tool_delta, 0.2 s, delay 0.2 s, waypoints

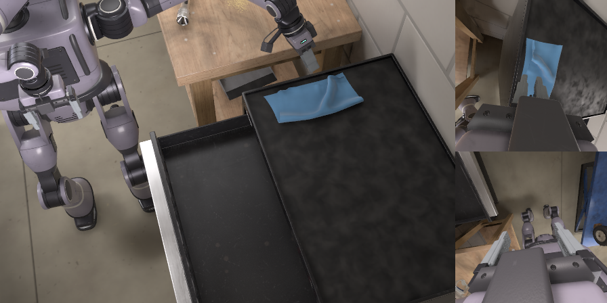R -465 1047 718, 0 100 0, -96 0 -27, 94. L 170 1147 937, 42 88 -23, 29 -36 -88, 17. Camera 2187, -4 86 50, 100 5 0

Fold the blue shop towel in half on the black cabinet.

R500500500500500500500 L421517477531492512503
